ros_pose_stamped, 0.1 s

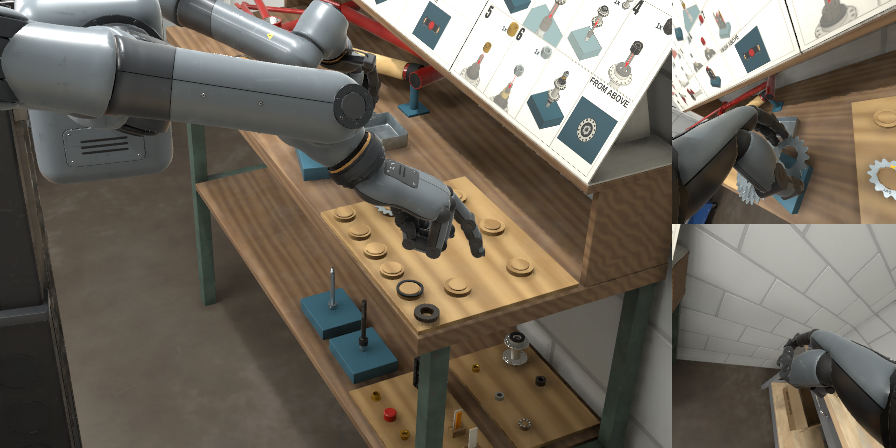R 378 -388 363, 9 -3 -100, 94 -34 9, 0, tips 35 77 95, 30 110 121, 6 40 65, -13 38 60. L 487 349 152, -1 -1 -100, -65 -76 1, 62, tips 17 -6 123, 27 -85 125, 6 -84 124, -13 -42 59. Base. Camera 53 -1368 1094, 19 81 -56, 97 -22 0
right_pose: {position: {x: 0.3779, y: -0.3884, z: 0.3630}, orientation: {x: 0.817, y: 0.574, z: 0.027, w: 0.036}}
right_gripper: {position: 0.0000}
right_thumb: {thumb_x: 0.0347, thumb_y: 0.0767, thumb_z: 0.0945}
right_index: {index_x: 0.0295, index_y: 0.1101, index_z: 0.1206}
right_middle: {middle_x: 0.0056, middle_y: 0.0399, middle_z: 0.0646}
right_ring: {ring_x: -0.0130, ring_y: 0.0376, ring_z: 0.0596}
left_pose: {position: {x: 0.4869, y: 0.3486, z: 0.1524}, orientation: {x: 0.939, y: -0.345, z: -0.003, w: 0.005}}
left_gripper: {position: 0.0616}
left_thumb: {thumb_x: 0.0166, thumb_y: -0.0061, thumb_z: 0.1235}
left_index: {index_x: 0.0270, index_y: -0.0848, index_z: 0.1247}
left_middle: {middle_x: 0.0056, middle_y: -0.0837, middle_z: 0.1242}
left_ring: {ring_x: -0.0135, ring_y: -0.0422, ring_z: 0.0587}
base: {forward: 0.0000, left: 0.0000, turn_left: 0.000}

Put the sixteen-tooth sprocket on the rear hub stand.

right_pose: {position: {x: 0.3777, y: -0.3883, z: 0.3632}, orientation: {x: 0.817, y: 0.574, z: 0.027, w: 0.036}}
right_thumb: {thumb_x: 0.0348, thumb_y: 0.0767, thumb_z: 0.0945}
right_index: {index_x: 0.0294, index_y: 0.1095, index_z: 0.1203}
right_middle: {middle_x: 0.0056, middle_y: 0.0399, middle_z: 0.0645}
right_ring: {ring_x: -0.0128, ring_y: 0.0376, ring_z: 0.0595}
left_pose: {position: {x: 0.4826, y: 0.3589, z: 0.1612}, orientation: {x: 0.945, y: -0.328, z: -0.002, w: 0.006}}
left_gripper: {position: 0.0469}
left_thumb: {thumb_x: 0.0167, thumb_y: -0.0121, thumb_z: 0.1235}
left_index: {index_x: 0.0271, index_y: -0.0820, index_z: 0.1245}
left_middle: {middle_x: 0.0056, middle_y: -0.0811, middle_z: 0.1244}
left_ring: {ring_x: -0.0134, ring_y: -0.0423, ring_z: 0.0587}
